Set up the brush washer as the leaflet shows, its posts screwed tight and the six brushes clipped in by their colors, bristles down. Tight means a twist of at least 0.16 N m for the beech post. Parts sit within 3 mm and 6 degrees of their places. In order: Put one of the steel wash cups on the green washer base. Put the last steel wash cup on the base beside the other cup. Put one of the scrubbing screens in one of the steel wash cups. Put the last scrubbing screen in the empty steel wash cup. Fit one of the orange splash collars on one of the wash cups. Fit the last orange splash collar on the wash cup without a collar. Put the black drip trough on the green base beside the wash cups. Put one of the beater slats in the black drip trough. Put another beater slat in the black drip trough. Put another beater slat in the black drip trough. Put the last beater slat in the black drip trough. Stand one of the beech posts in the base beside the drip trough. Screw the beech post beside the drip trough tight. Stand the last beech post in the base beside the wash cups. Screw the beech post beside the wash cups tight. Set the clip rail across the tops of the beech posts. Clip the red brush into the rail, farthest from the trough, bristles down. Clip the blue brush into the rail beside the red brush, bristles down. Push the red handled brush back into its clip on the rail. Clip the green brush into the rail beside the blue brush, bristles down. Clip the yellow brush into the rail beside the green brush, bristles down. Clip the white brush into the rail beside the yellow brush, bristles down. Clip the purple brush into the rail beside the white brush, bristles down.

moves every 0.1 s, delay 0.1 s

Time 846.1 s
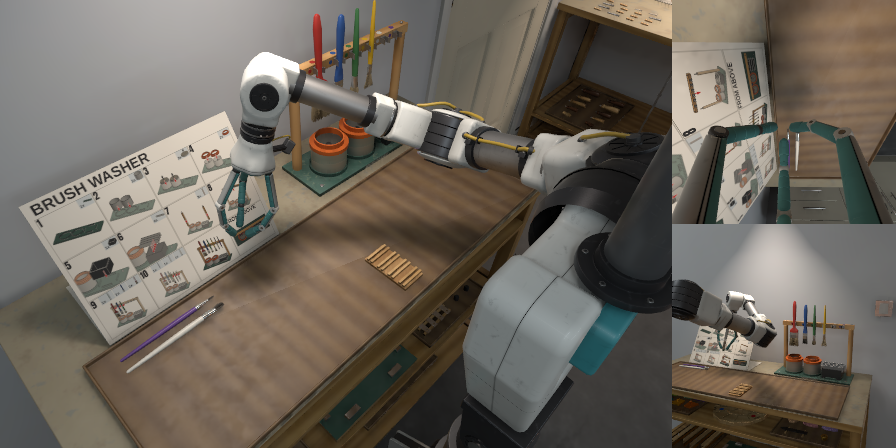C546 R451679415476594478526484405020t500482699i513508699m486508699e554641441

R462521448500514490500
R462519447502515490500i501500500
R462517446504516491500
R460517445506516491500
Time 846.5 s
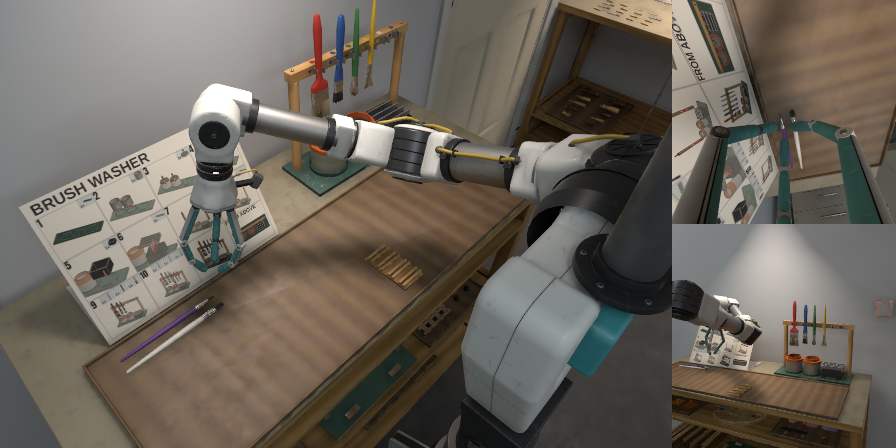C546 R440687399484597481509482402023t500482700i516509699m485509699e537642430

R461519445507516492500
R462520448507516492500
R464520452507515493500
R469520459507513495500
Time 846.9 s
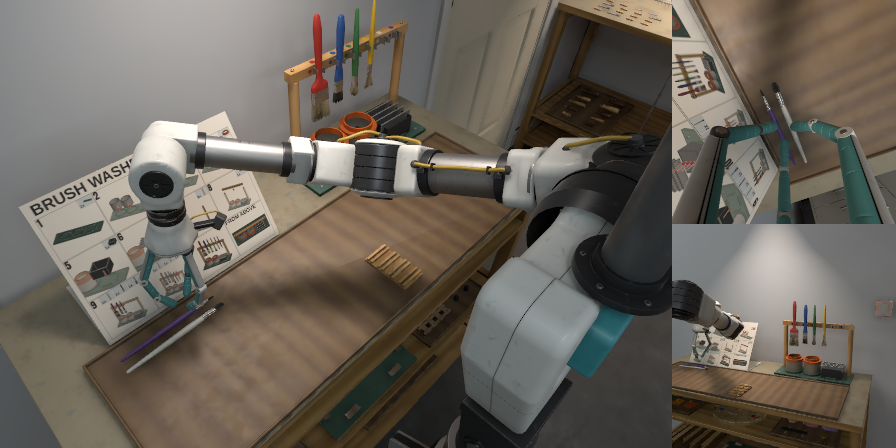C546 R428694382491599489490489401023t500482700i516509699m485509699e520638414

R476520466506511496500
R484518477505508498500
R491516485503505499500
hold
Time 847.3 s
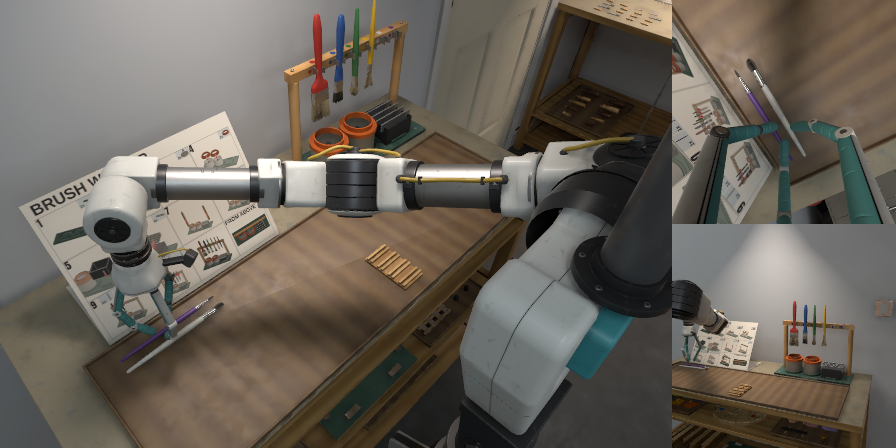C546 R420700373495600497478496403023t500482700i516509699m485509699e509633398

R499506496
hold
R501500499500500500500
hold
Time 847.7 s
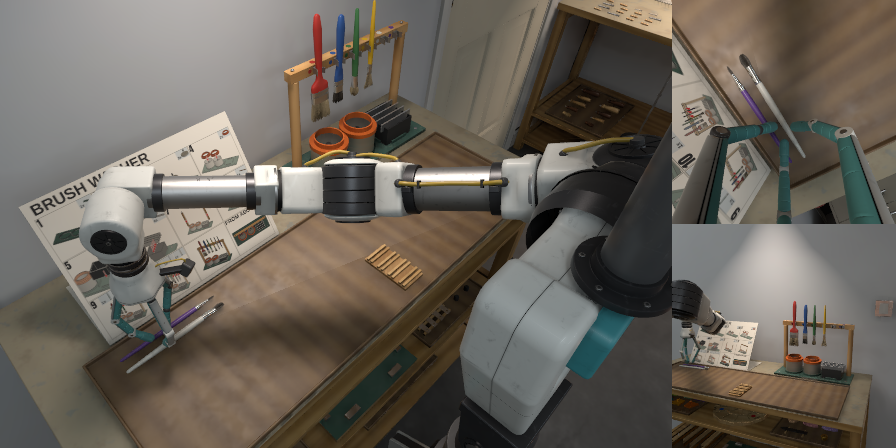C546 R419703372495600497477497403023t500482700i516509699m485509699e508633395

hold
R501499500
R501502500
R501504501
R502507501
R502507501
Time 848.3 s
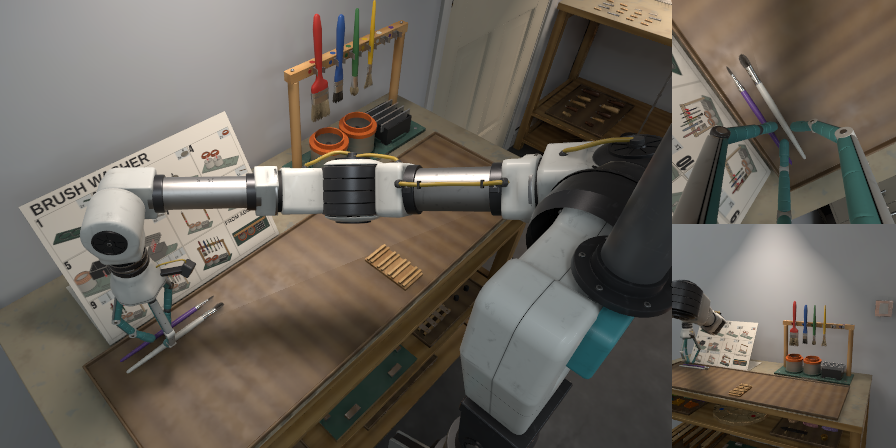C546 R419704372496600497477496403023t500482700i516509699m485509699e508634395

R502507501
R501507500
R501507499
R501507499
